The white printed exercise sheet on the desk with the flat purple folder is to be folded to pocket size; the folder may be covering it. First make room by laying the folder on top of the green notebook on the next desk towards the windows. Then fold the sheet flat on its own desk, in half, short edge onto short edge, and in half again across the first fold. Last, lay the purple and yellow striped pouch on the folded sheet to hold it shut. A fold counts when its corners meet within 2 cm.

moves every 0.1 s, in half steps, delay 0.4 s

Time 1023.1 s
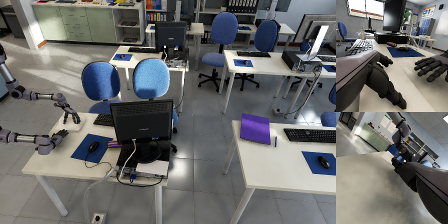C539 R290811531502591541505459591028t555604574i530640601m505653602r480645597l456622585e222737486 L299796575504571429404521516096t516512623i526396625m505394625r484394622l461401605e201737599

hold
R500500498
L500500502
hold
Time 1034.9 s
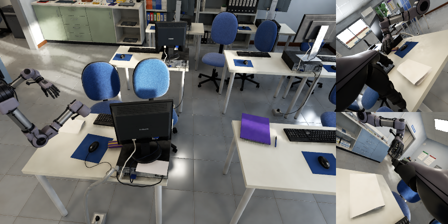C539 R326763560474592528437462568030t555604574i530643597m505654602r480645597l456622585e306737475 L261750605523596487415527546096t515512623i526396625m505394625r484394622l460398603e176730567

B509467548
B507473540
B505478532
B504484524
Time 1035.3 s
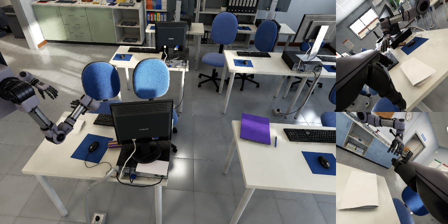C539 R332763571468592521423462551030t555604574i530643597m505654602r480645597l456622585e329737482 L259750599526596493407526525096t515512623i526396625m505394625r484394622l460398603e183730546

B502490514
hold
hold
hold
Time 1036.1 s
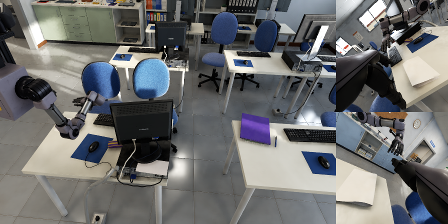C539 R334762579465592516416462539030t555604574i530643597m505654602r480645597l456622585e345737490 L258750595526596497404526511096t515512623i526396625m505394625r484394622l460398603e191730531

R489534483500502500500 L498516481499500494500t500497501i500502501m500502500r500502500l500502501
R478568468 L497534460499502487500t500494501i500505500m500506500r501506500l501504502
R469586456500504500500 L494544447497502485500m500505500l501506503
R472582459500504500500 L495540452497502485500t500495500i500504500m500505500r500505500l501506503
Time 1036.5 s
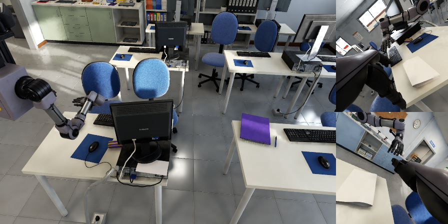C539 R334762579465592516416462539030t555604574i530643597m505654602r480645597l456622585e345737490 L258750595526596497404526511096t515512623i526396625m505394625r484394622l460398603e191730531

R476580462500504500500 L498540456497502485500t500496500i500503500m500505500r500505500
R476580462502504500500 L498540456497502485500t500497501m500501500l500499500
R474580461502504500500 L496540454497502485500t500489502i499507501m500503501l500501500
R475574464500504500500 L496538456499502487500t500499500i500501500m500501500l500501500
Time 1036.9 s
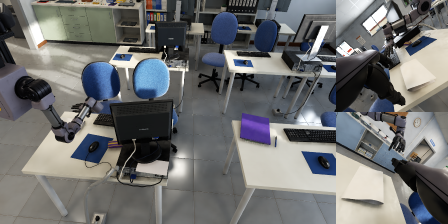C539 R330776572465592517417461540030t555604574i530643597m505654602r480645597l456622585e340738484 L258757587534594496407535512091t515506624i525401625m505399625r484399622l461402605e186729524

R485544478 L498522475500500492500t500495500i500502500m500503500
R495514493 L500508492t500491500i500504500m500503499
Lt500503499i500498500m500501500
hold
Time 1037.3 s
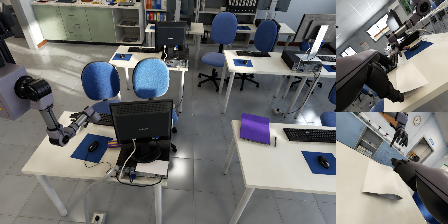C539 R325794564465592518419461543030t555604574i530643597m505654602r480645597l456622585e334738477 L258765577544589493411545512079t515498626i525407626m505402626r485404622l462406607e182727515

Lm500499500
Lt500504500
R500512502 L495518503498502491500
R495532503 L483552504495502476500
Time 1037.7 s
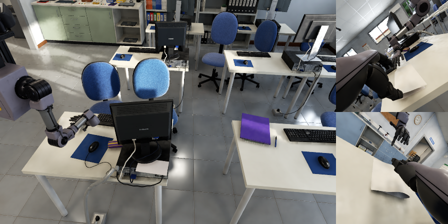C539 R323798562465592518419461543030t555604574i530643597m505654602r480645597l456622585e333738475 L258767575547588494413547512075t515496625i525407626m505405625r485404622l463409608e181727511

R491540504 L476576505493500466500
R493536503 L481582504494498464500
R498528502 L489582502494500464500
R500522500 L496584501494500464500
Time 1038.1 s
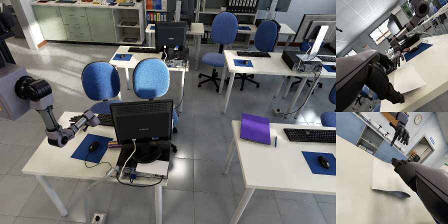C539 R323800562465592518419461543030t555604574i530643597m505654602r480645597l456622585e333738475 L257770575551586492415551513083t515502625i525404626m505404625r485404622l463409608e181727512

R500520502 L500578502495500468500
R499522504 L508564500496500474500
R501526504 L519546496496500481500
R503528507 L526528494498500489500
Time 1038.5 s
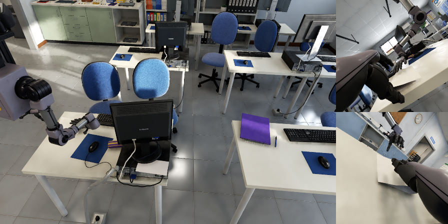C539 R322807562465592518419461543030t555604574i530643597m505654602r480645597l456622585e332738479 L254787576573568489433573510083t515503625i525404626m505404625r485404622l463409608e186730519

R502530509 L528518494499502496500
R500530508 L528514492498502498500
R500524508 L525508498498500498500
L515504497
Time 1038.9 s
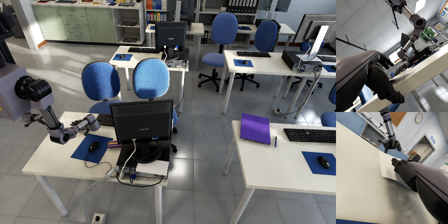C539 R322812563465592518419461543030t555604574i530643597m505654602r480645597l456622585e333738482 L258798576585552488448585507083t515503625i525404626m505404625r485404622l463409608e201733534

R492506498i500499502m500498502
R470504497r500498502
R448504496i500498503m500497503r500498503
R435504496m500497503
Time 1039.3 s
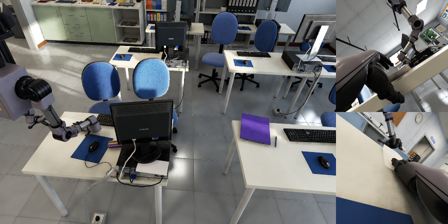C539 R322817565465592519419460543031t555604574i530644595m505655600r480646596l456622585e334738487 L263800574586550488451587507083t515503625i525404626m505404625r485404622l463409608e207734539

R433504495i500497503m500496504r500498503
R433504495r500497503
R442506495i500497503m500496504
R466506494
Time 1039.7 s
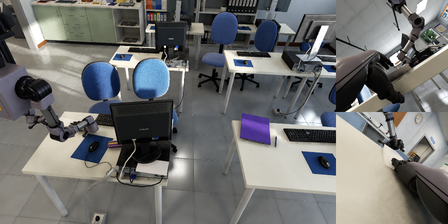C539 R315817565464591519419459543031t555604574i530645595m505655600r480646596l456622585e330738487 L264801574586550488451587507083t515503625i525404626m505404625r485404622l463409608e208734539

Ri500497503m500496504r500497503
Rm500496505
Ri500497504
hold
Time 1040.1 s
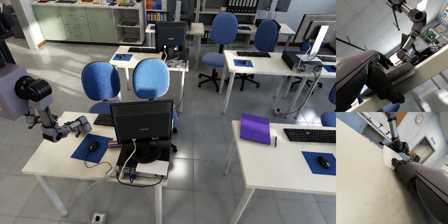C539 R302817565464591519420459543030t555604574i530644596m505654601r480645597l456622585e320738485 L263801574586550488451587507083t515503625i525404626m505404625r485404622l463409608e208734539

R501506496
Rm500496505r500497503 L500502498
hold
L500500498
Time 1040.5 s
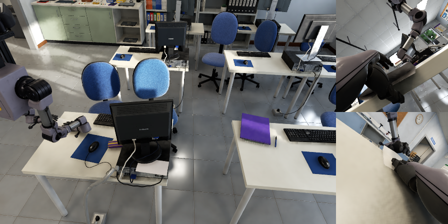C539 R302817565464591519420459543030t555604574i530643596m505654601r480645597l456622585e319738485 L263801574586550488451587507083t515503625i525404626m505404625r485404622l463409608e208734539

Rm500496505
hold
Rr500498503
hold
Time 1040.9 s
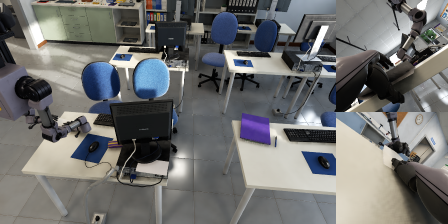C539 R302817565464591519420459543030t555604574i530643597m505654602r480644597l456622585e319738485 L264801574586550488451587507083t515503625i525404626m505404625r485404622l463409608e208734539

hold
hold
hold
Rm500495504
L500498500
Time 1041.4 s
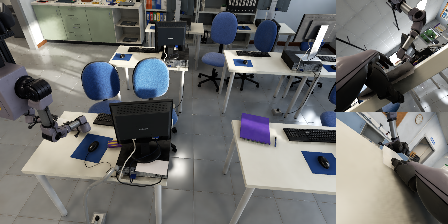C539 R302817565464591520420459543030t555604574i530643597m505654602r480645598l456622585e319738485 L264801574586550488451587507083t515503625i525404626m505404625r485404622l463409608e208734538

L503476505
Rm500495505 L506448510500500502500
Ri499497503 L517434506502500509500
L531434499503500515500
L545440492504500519500
Rm500496505 L553446492504500519500
